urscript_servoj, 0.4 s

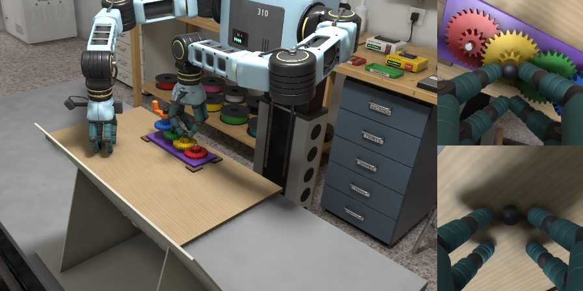R joints 83 32 -96 84 -95 80 3, 521 -137 27, 0 0 -100, -65 -76 0, 31, tips 18 -24 131, 19 24 131, -19 23 131, -19 -24 131. L joints 84 21 -93 114 -97 88 28, 348 4 73, 0 0 -100, 41 -91 0, 12, tips 19 14 131, 19 -14 131, -19 -7 131, -19 5 131. Torso joints 731. Base. Camera 1020 806 608, -61 -62 -49, -73 68 4
servoj([1.4431, 0.5593, -1.6693, 1.4689, -1.6667, 1.3947, 0.0611]) # right
rq_move(184) # right
set_thumb([0.018, -0.024, 0.131]) # right
set_index([0.019, 0.024, 0.131]) # right
set_middle([-0.019, 0.023, 0.131]) # right
set_ring([-0.019, -0.024, 0.131]) # right
servoj([1.4667, 0.3697, -1.6201, 1.9935, -1.6973, 1.5343, 0.4830]) # left
rq_move(228) # left
set_thumb([0.019, 0.014, 0.131]) # left
set_index([0.019, -0.014, 0.131]) # left
set_middle([-0.019, -0.007, 0.131]) # left
set_ring([-0.019, 0.005, 0.131]) # left
set_torso([0.731])
set_base([0.000, 0.000, 0.0000])

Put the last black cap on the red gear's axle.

servoj([1.4400, 0.5557, -1.6704, 1.4637, -1.6682, 1.3914, 0.0602]) # right
rq_move(212) # right
set_thumb([0.018, -0.017, 0.131]) # right
set_index([0.019, 0.017, 0.131]) # right
set_middle([-0.019, 0.016, 0.131]) # right
set_ring([-0.019, -0.016, 0.131]) # right
servoj([1.4673, 0.3735, -1.6190, 1.9943, -1.6959, 1.5346, 0.4798]) # left
rq_move(211) # left
set_thumb([0.019, 0.018, 0.131]) # left
set_index([0.019, -0.019, 0.131]) # left
set_middle([-0.019, -0.012, 0.131]) # left
set_ring([-0.019, 0.010, 0.131]) # left
set_base([0.000, 0.000, 0.0002])
